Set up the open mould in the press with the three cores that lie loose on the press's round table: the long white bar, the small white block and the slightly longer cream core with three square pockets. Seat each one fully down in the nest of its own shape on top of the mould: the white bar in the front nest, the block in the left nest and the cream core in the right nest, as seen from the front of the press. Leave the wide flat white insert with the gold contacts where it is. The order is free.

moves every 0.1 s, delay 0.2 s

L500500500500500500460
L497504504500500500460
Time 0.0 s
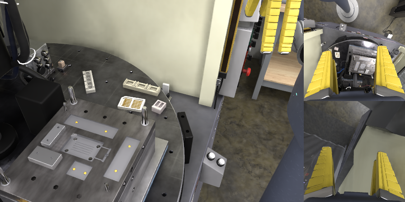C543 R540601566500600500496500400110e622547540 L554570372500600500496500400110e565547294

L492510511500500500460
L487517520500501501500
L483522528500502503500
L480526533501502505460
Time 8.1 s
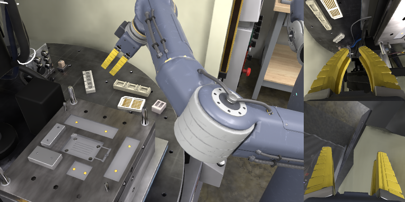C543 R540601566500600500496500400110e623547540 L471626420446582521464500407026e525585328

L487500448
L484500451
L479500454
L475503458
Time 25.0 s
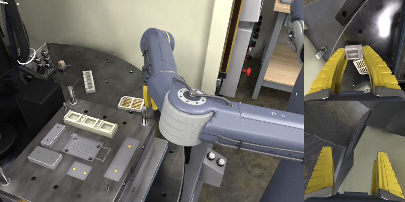C543 R540601566500600500496500400110e622547540 L504676438500600500449500414043e519609354

L484473508
L488481505e503492507
L494490502
hold
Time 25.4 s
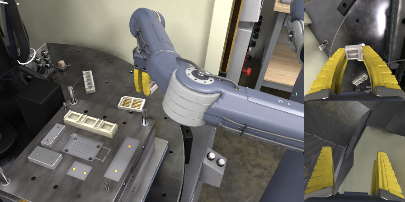C543 R540601566500600500495500400110e622546540 L497662442501600500449500414043e521599359

hold
hold
L500488500
L500475499500498500500
L498463497500494500500
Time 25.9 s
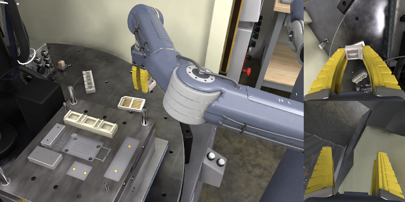C543 R540601566500600500496500400110e622546540 L496661442500600500449500414043e521599360

L497459494500489500500
L495460490500485500500
L493465485500483500500
L491470478500482500500
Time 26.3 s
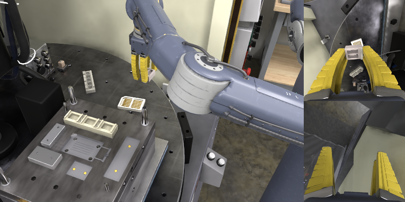C543 R540601566500600500495500400110e622547540 L496647440500600500457500410043e524589359

L489475472500481500500
L487482468500482499500
L486487466500482499500
L485493464500482500500e499501470
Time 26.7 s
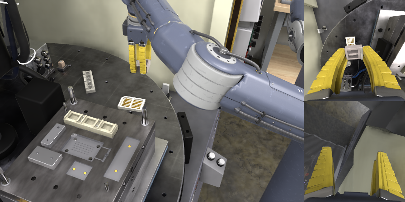C543 R540601566500600500496500400110e622547540 L492633431500600501483500401043e526581352

L485496462500482501500
L484499462500481500500
L484499463500481500500
L485500463500482500500
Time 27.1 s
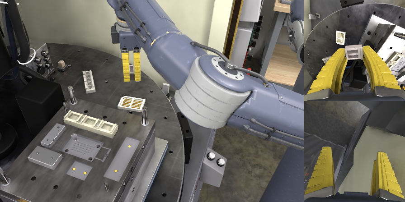C543 R540601566500600500495500400110e623547540 L486629416500600501511501401043e526581339

L486500462500482500500
L485500463500482500500
L484500464500482500500
L484500464499482500500
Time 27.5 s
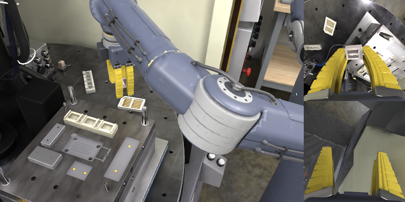C543 R540601566500600500496500400110e623547540 L479629399499600502538502408043e527581327

L484500463499482500500
L485499464500482500500
L485499464500482500500
L484500464500481501500e503506482
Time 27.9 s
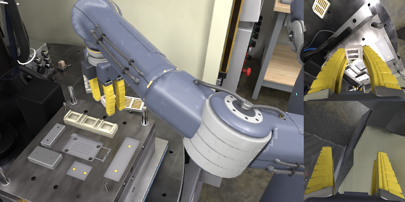C543 R540601566500600500496500400110e623547540 L472629383499600501562501422043e528582318

L484500464500481501500e503507483
L485500463500482500500
L485500462499483500500
L483500461499485501500
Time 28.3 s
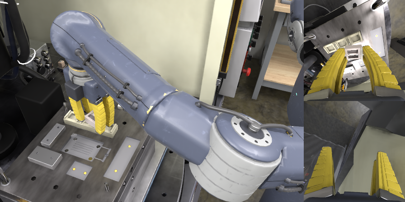C543 R540601566500600500495500400110e623547540 L465629367498600501582502442043e530584310

L482503461500487501500
L486512469
L491521479499497500500
L496521490499499500500
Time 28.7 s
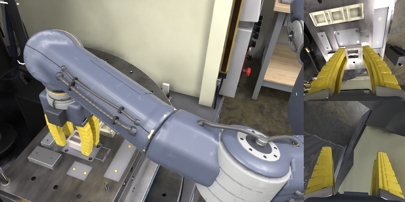C543 R540601566500600500496500400110e622547540 L458630350498600501593502463043e531585305

L499517497
L500511499
L501506500
hold
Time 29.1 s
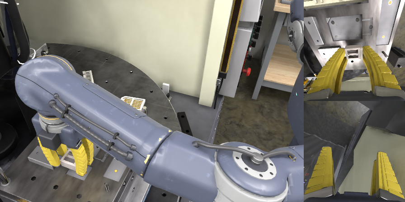C543 R540601566500600500495500400110e622547540 L456638345498600500594502465043e531590301

hold
hold
L502502498
L505505496501500500500
L506506496
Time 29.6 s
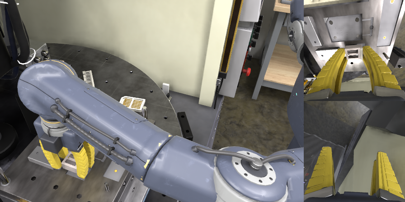C543 R540601566500600500496500400110e622547540 L456640344498600500594502465043e531591301

L504505497501500499500
L502504499
L501505499
L500505500
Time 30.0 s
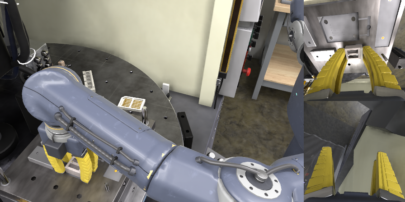C543 R540601566500600500496500400110e622547540 L458642343498600502594502465043e532593297

L500505500
hold
hold
L500505500500500501520
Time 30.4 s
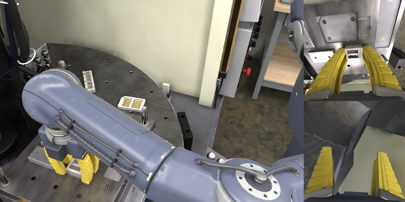C543 R540601566500600500496500400110e622547540 L458643343499600502594501465044e532593297

hold
hold
hold
hold
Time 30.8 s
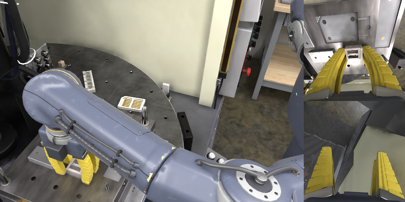C543 R540601566500600500496500400110e622546540 L458643343499600502594502465044e532593297

hold
L501504500500500500500
hold
L500499500
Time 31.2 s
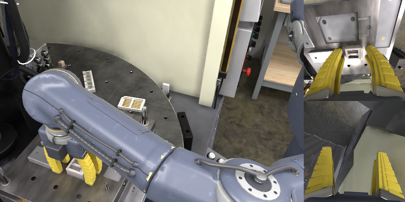C543 R540601566500600500495500400110e622546540 L458643343499600502594502465063e532593297

L500489499
L500474500
L500460501
L499457510502498500500
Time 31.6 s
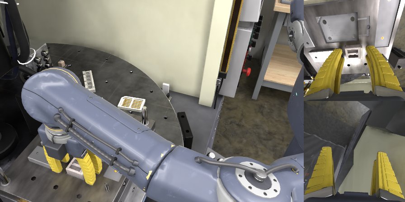C543 R540601566500600500496500400110e622546540 L458641343499600501594501465064e532592297

L497461525504496500500
L495472539505494501490
L494487549506493501500
L494498553507492501500e487510526
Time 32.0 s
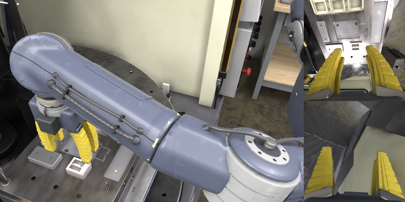C543 R540601566500600500495500400110e622546540 L458624348499600505595503468064e532583305

L495502555507491501500
L496502556508491502500
L495501556508492502500
L494501554508492502500
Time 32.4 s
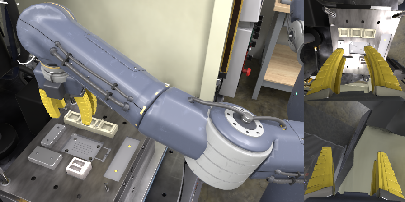C543 R540601566500600500496500400110e622546540 L455621370496599514598506480055e528585317

L494500554508491503500
L495500554508491503500
L495499553508492503500
L495500553508491504500
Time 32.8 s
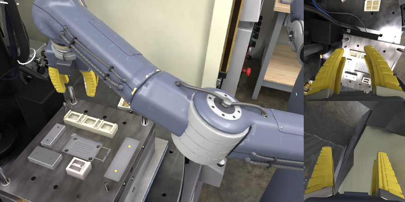C543 R540601566500600500496500400110e622546540 L453621394491597524599511494055e524588330

L494501553507491504500
L493501553507491504500
L493502555507491504500
L492502555507491504500
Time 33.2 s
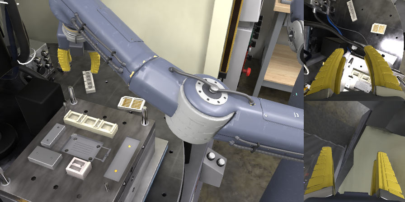C543 R540601566500600500496500400110e622546540 L451621418483593532599515508055e522591344

L492502554507491505500e503512541
L492505553507490505500
L492511551507490505500
L491520547506492505500
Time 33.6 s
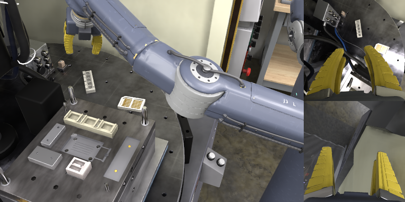C543 R540601566500600500496500400110e622546540 L447622442474588539596518523055e523595362

L489530540505493504500
L487540529503495503500
L489547519
L490551511
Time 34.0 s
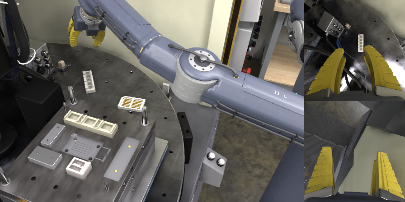C543 R540601566500600500495500400110e622546540 L444630462464583542591520537055e526602380

L491550506
L493546504
L495539503
L497530502
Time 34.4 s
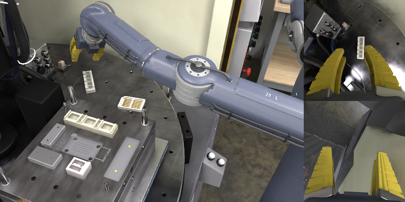C543 R540601566500600500496500400110e622546540 L440652468463583542590521539055e527614388

L499520501
L499512499
hold
hold
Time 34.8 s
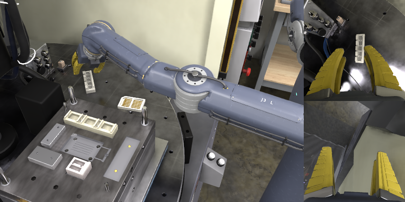C543 R540601566500600500495500400110e622546540 L438665469462582542590521538055e528622390

hold
hold
L501508500
L502516499499500500500
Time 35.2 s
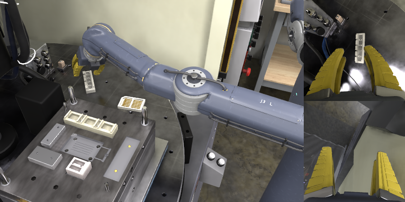C543 R540601566500600500496500400110e622546540 L438666469462582542590521539055e528623390

L502522499498500500500
L503523500498500499500
L503521501
L501517500
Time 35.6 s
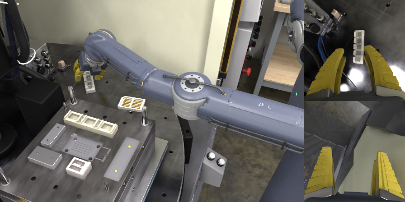C543 R540601566500600500496500400110e622546540 L439674468462583541590522538055e527626389

L500513499
L500509500
hold
L500501500
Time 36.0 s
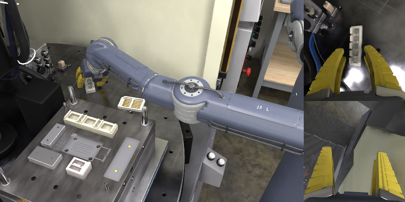C543 R540601566500600500496500400110e622546540 L439680468463584540590522538055e528630389

L500500499500500500472
hold
hold
hold
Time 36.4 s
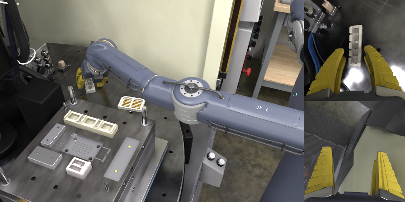C543 R540601566500600500496500400110e622546540 L439681468463584540590522538055e528631389

hold
hold
L499500501
L499496500
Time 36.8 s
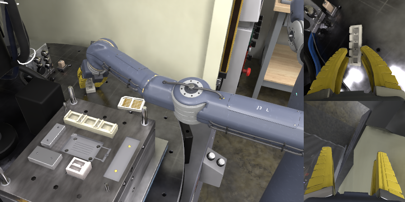C543 R540601566500600500496500400110e622546540 L440681468463584540590521538035e527631389

L500489500
L499482498500500501500
L500478499
L500481500
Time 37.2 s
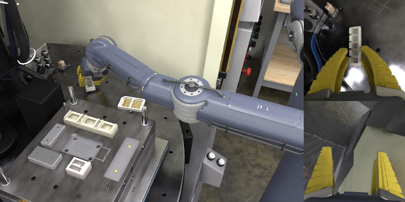C543 R540601566500600500495500400110e622546540 L439678468463584540590522538034e527629389

L500485501
L500492501
L500497500
L500499500
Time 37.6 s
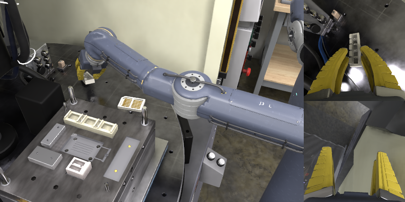C543 R540601566500600500495500400110e622546540 L439670468463584540590522538034e527625388

hold
L500499500500499500500
L501500500501493499500
L502500499501487499500
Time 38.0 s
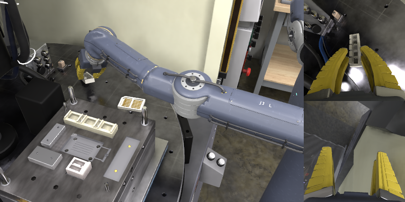C543 R540601566500600500496500400110e622546540 L439670468463584540590522538034e527624388

L505501499501484498500
L507502499501484498500e497503493
L509504499501484498500
L511506499501484498500
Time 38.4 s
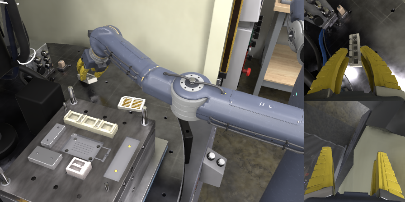C543 R540601566500600500496500400110e622546540 L441670468457584534581519555034e526624386

L513508499501484498500
L513509499502484499500
L513510498502484499500
L513510498502484498500
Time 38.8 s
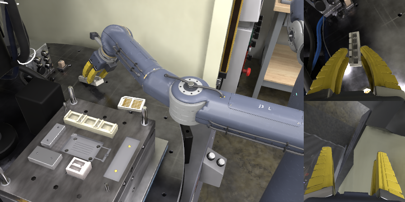C543 R540601566500600500496500400110e622546540 L446673468452584525566516574034e525626383

L513510499502484498500
L512510499501485499500
L510509499500490499500
L508507500
